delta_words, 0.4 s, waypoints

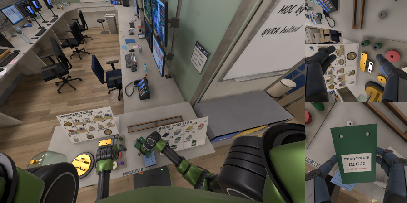R -69 874 186, -15 95 26, 60 -12 79, 88, tips 0 -52 145, 12 53 147, -12 53 147. L -268 813 198, -13 71 69, 13 70 -70, 98, tips 0 58 145, 12 -57 146, -12 -57 147. Base. Camera 989, 0 81 59, 100 0 0

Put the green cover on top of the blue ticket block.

R right 63 down 21 near 67 tipnear 9 cw 35 tipleft 2 close 15t500524498i500480499m500480499 L right 0 open 1t500500500i500499500m500500500 B500500500
